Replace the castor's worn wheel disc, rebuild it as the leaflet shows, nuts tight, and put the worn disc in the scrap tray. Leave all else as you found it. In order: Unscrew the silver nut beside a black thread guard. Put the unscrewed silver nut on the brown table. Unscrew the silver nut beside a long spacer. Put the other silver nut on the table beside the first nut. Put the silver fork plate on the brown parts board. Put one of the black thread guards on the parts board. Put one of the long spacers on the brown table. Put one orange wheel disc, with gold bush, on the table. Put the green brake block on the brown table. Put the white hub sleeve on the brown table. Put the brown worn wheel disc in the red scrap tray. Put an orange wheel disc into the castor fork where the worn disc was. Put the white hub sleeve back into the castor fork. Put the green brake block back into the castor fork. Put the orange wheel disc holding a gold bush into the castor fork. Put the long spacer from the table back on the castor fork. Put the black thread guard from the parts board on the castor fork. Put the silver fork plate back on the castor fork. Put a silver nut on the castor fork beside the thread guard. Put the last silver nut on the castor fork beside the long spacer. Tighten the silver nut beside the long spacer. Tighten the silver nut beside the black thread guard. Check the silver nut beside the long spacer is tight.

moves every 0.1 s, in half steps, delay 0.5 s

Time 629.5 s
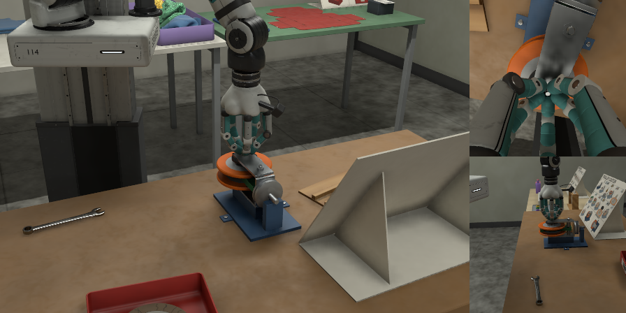C526 R507634530500600500402500522018t500482646i516495646m509513646r490513646l485495646e450493563

R498500502500490500500
R498498502500470498500
R498496502500444498500
R498496502500418500500
R498498502500402500500
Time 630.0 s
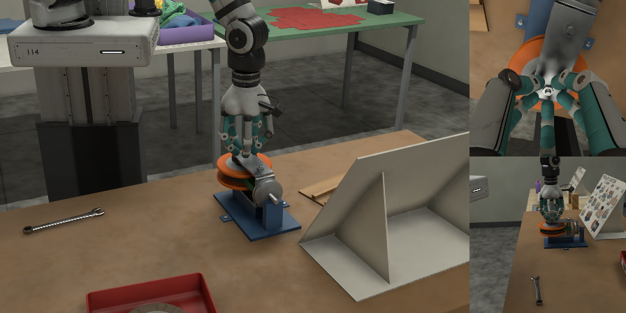C526 R507634530500600500402500522024t500480646i519494646m512517647r488516646l481494646e451493563

R498500502500396500500
R496500501498394500500
R496498501498394500500
R498498502500396500500
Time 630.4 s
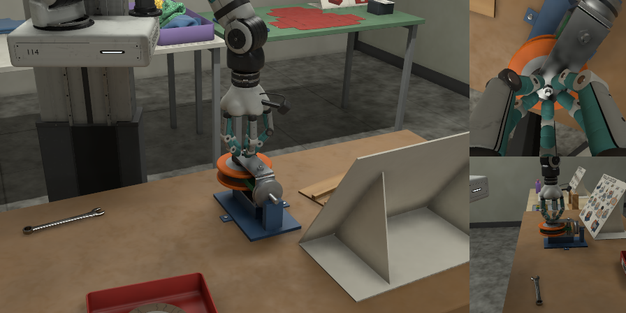C526 R507634530500600500401500483024t500480646i520494646m512517647r488516646l481494646e450493563

R500498502500396500500
R500500502500396500500
R498498502500396500500
R498498500500396500500
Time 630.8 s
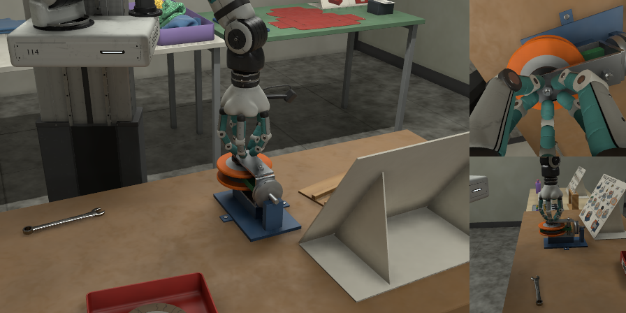C526 R507634530500600499442500419024t500480646i520494646m512517647r488516646l481494646e450493563

R498498500500396500500
R498498502500394502500
R498498502498394500500
R500498502500394500500
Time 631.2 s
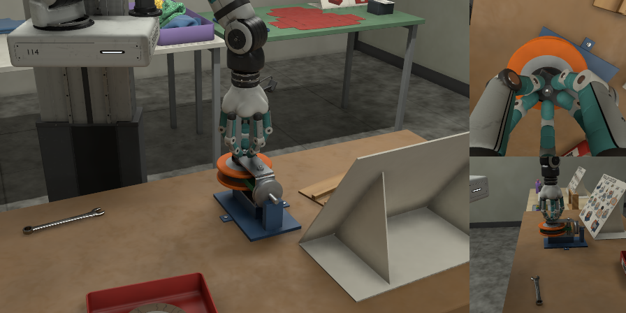C526 R507635530500600500515500401024t500480646i520494646m512517647r488516646l481494646e450493563

R498498502500394500500
R500498502500394500500
R498496502498394500500
R498496502498396500500
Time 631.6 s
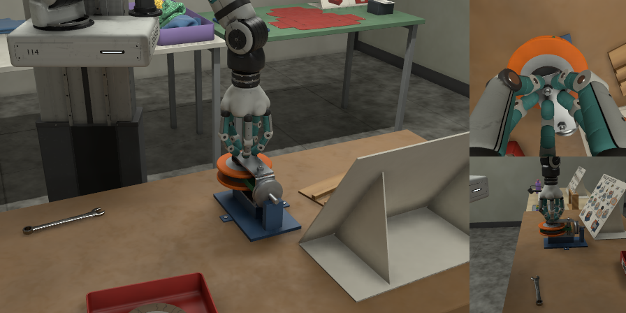C526 R507635530500600500581499441024t500480646i520494646m512517647r488516646l481494646e450493563

R498498502500396500500
R498498502500396500500
R498498502500396500500
R498498502500394500500
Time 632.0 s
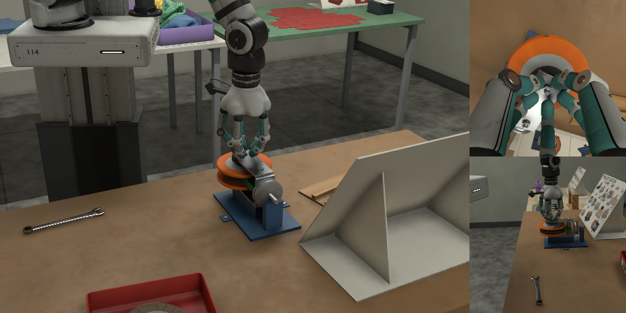C526 R508634530500600500599500515024t500480646i520494646m512517647r488516646l481494646e451493563

R498498502498392500500
R498498502498392500500
R498500502500392500500
R498500502500394500500
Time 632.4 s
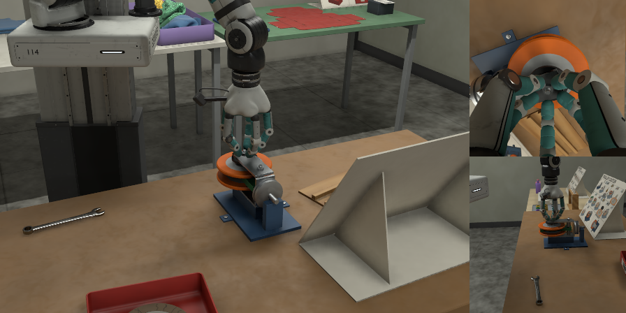C526 R508634530501600500560500580024t500480646i520494646m512517647r488516646l481494646e450493563

R498500502498410500500
R498500502498430500500
R498500502500456500500
R498500502500482500500
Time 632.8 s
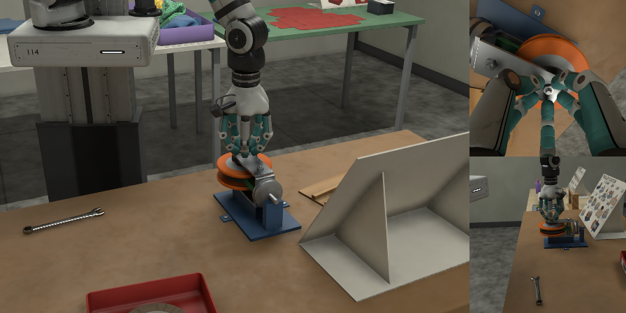C526 R508634530500600500484500599024t500480646i520494646m512517647r488516646l481494646e451493563

R498498502500496500500
hold
hold
hold
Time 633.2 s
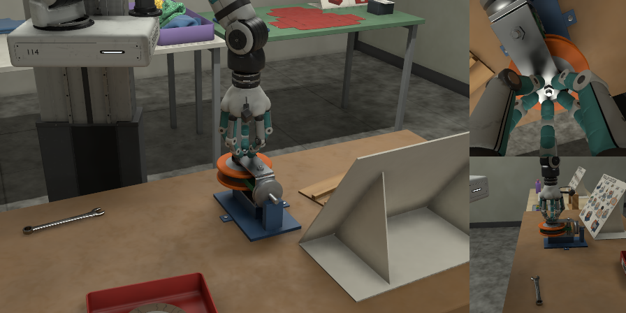C526 R508635530500600500436500577024t500480646i520494646m512517647r488516646l481494646e451493563

Rt500503500i497501500m498497500r502498500l503501500
Rt500505500i496501500m497496500r503497500l504501500
Ri496501500m497496500r503497500l505501500
Rt500505500i495501500m497496500r503496500l505502500
Rt500504500i495501500m497496500r502496500l505502500
Rt500505500i495501500m497495500r503496500l505502500
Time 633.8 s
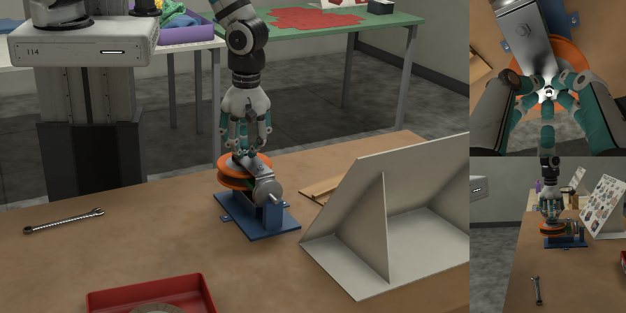C526 R508635530500600500435500576024t500480646i519494646m512516647r488516646l481494646e451494563

R498500502t500505500i495502500m500500499r503496500l505502500
R498504502t500500499i500500499r501499500l506502500
R498508502t500501499i496501498m497496498r502497498l504501498
Rt500505497i491503495m493491496r505492495l508502495
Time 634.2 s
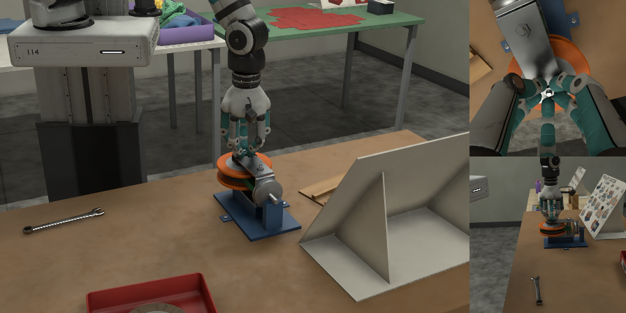C526 R508635530500600500435500576013t500486646i515495647m509512647r492512647l486495647e451493563

Ri491503496m493491496r505492495l508502495
R498508502t500505498l506502496
R498508502500514500500
R498508502500536500500
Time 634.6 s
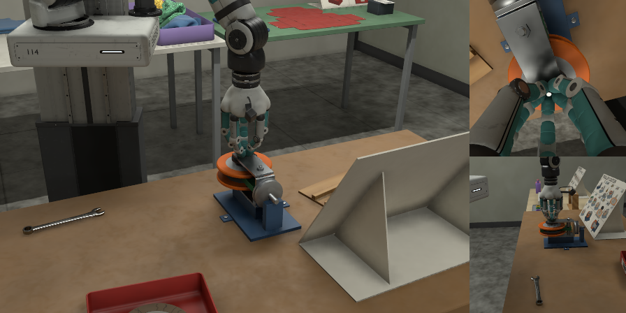C526 R508635530500600500435500576009t500489646i512496647m508511646r493510647l490497648e451493563

R498508502500554500500
R498508502500566500500
R498510502500572500500
R498510502500574500500
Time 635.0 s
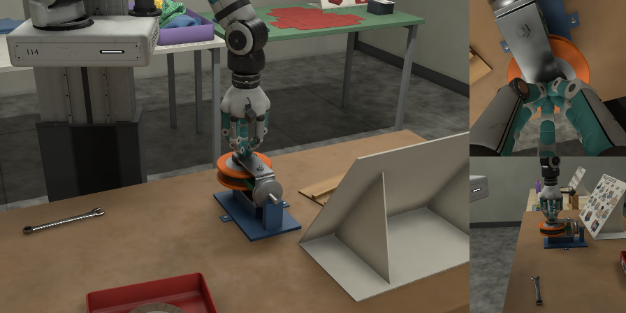C526 R508635530500600500436500577002t500492645i509497646m506508646r495507646l493498646e451494562

R497510504500574498500
R498508502500574498500i494503496
R498500500500500500500
hold
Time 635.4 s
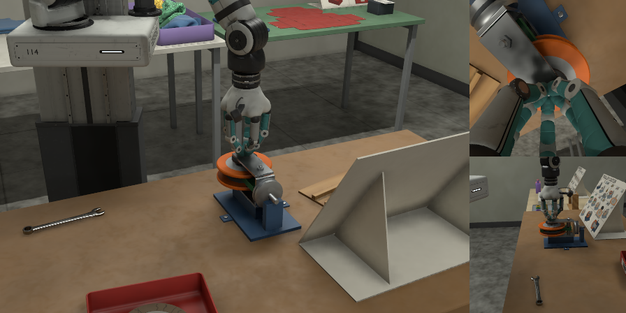C526 R508635529500600500472500596002t500492645i509497646m506508646r495507646l493498646e451494562

hold
hold
hold
R500498500
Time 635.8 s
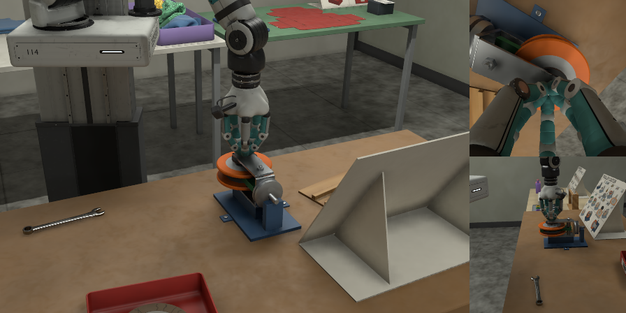C526 R507635530500600500501500600001t500491646i509496646m506507646r495506645l493497646e451494563

R500496500t500501499i497502498m497498497r502499498l502501498
R500494502t500493500i506499499m502505499r496506500l493498500
R498492502t500486500i513496500m507512500r492512501l486495501
R498490502t500486501i514496501m508512501r491512502l485495502
R496488501i510497502
R498486502500494500500
R500484502500486500500
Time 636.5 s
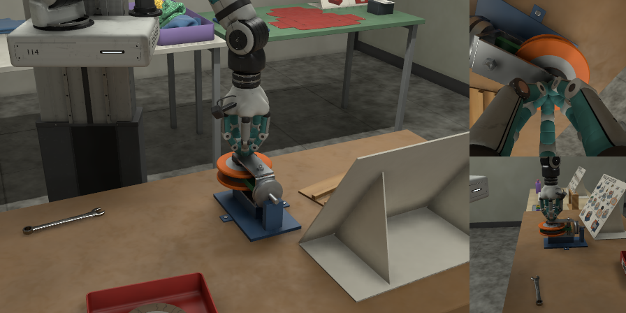C526 R508635530500600500502500600004t500489646i510497645m506508645r495508645l492497645e451493563

R500484502500476500500
R498484502500470500500
R498488502500466500500
R498490502500466500500
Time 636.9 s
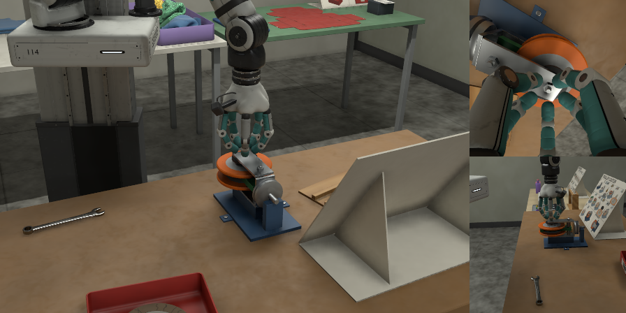C526 R507632530500600500500500600032t500476647i523493646m514519646r486519647l478493647e450492563

R498494502500478500500
hold
R498498502500498500500
hold
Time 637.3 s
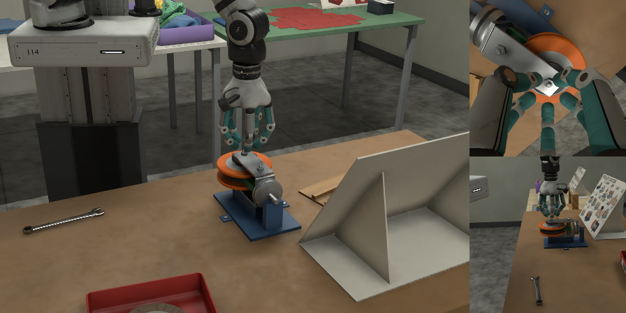C526 R508630530500600500479500598033t500475647i523493647m514520646r486520647l477492647e448491564

hold
Rl499500500
Rt500491503i513496504m506508503r494508503l487496504
Rt500470506i544486505m518525506r482525506l457486505
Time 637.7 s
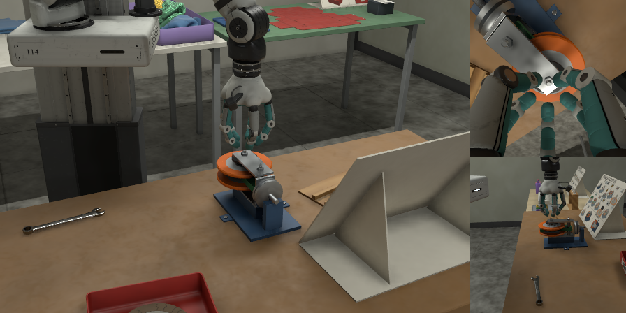C526 R508629530500600500469500595033t500475647i523493647m514520646r486520647l477492647e448490564

Rt500452503i566478496m530541503r471540503l437479497
Rt500446496i567478483m531543497r469542497l433478484
Rt500465494i543486482m522530494r478530494
Rt500483495l477493487
Ri512496491l490497493
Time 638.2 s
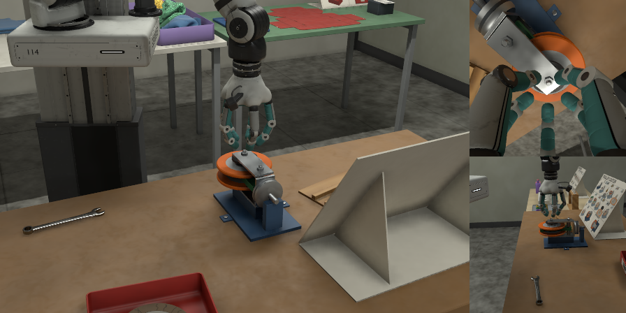C526 R508629530500600500469500595056t500463651i539488652m521529650r479529650l461487652e448490564

Rl494498495
Ri506498495l495498495
R496498501500502500500t500505500i504499497m499499500r501499500l495498495
R496498501500512500500t500509500m497496500r503496500l497499497
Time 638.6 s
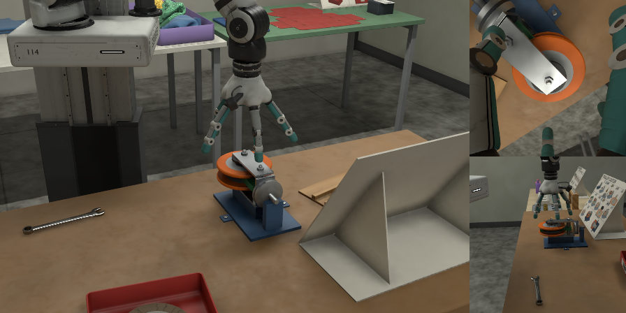C526 R508629530500600500469500595158t500411647i603466637m552571648r449570648l396466637e448490564

R496498499500522498500t500511500m495493500r504494500
R498498500500528498500t500510500m494492500r505493500
R498498502500530500500t500508500m494492499r506492499
R498498502500530500500t500506500m494492499r506492499
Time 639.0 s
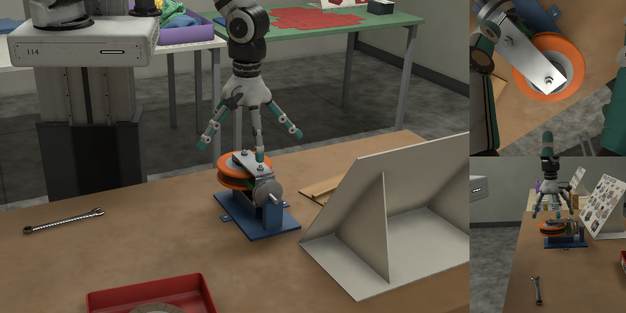C526 R508629530500600500470500595158t500411647i612464630m552572647r448572647l391464633e448490564

R498498502498530500500t500505500m494492500r506492500
R498498502498532500500t500505500m494492500r506492500
R498498502500532500500t500506500m494491500r506491500
R498498500500534500500t500507500m494491500r507491500
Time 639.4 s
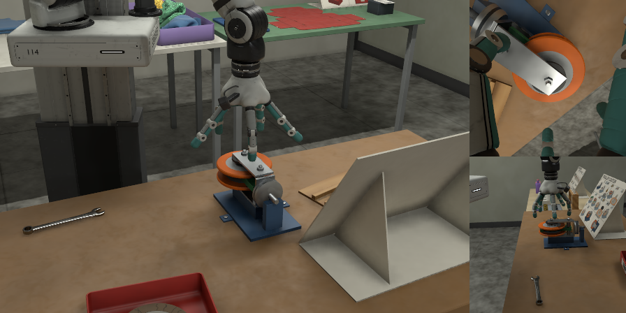C526 R507629529500600500489500599137t500425647i613463629m545562647r454563647l390464631e448490564

R498498500500534500500t500507500m493491500r507491500
R498498502500536500500t500507500m493491500r507491500
R498498502500536500500t500508500m493491500r507491500
R498498502500536500500t500508500m493491499r507491499
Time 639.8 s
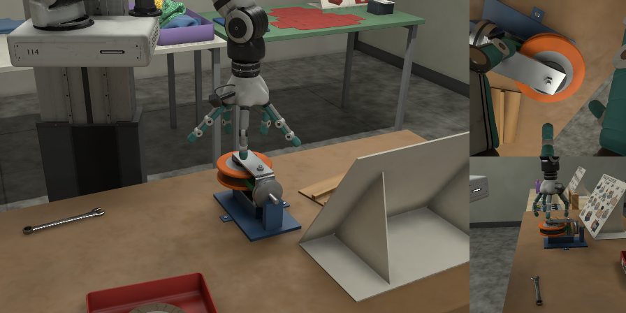C526 R507629530500600499512501599115t500432647i613463629m538552647r462552647l390464631e448490564

R498498502500536500500t500508500m493490495r507490495
R498496502500538498500t500509500m493490491r507490491
R498496502500536498500t500510500m494491489r506491489
R498498502500536500500t500511495m495492491r505492491
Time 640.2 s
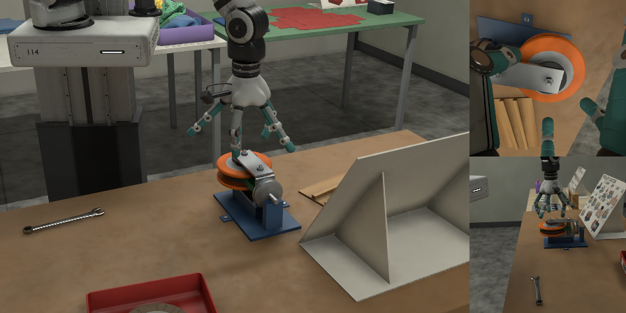C526 R507629529500600500538501592091t500441647i613463629m530541647r470542647l389464631e448490564

R498500502500536500500t500511491m495492495r505492495
R500502502500534500500t500511488m494492498r506492498
R498506502500532500500t500510491m496495499r504495499
R498508502500532500500t500510495m496496500r504495500
